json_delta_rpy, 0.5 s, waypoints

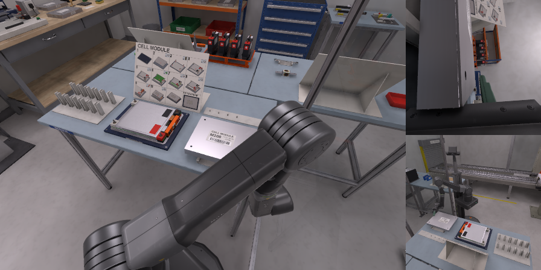R 17 -570 49, 75 -66 -3, 2 -2 100, 23. Base. Head -50 48. Camera -121 -64 667, 43 -51 -74, -77 -64 0

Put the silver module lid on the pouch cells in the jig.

{"arm": {"position": {"x": 0.1, "y": -0.1, "z": 0.2}, "grip": 0.00}, "base": {"forward": -0.5, "left": -0.2, "turn_left": 0.0}, "head": {"pan": 0.7, "tilt": 0.1}}
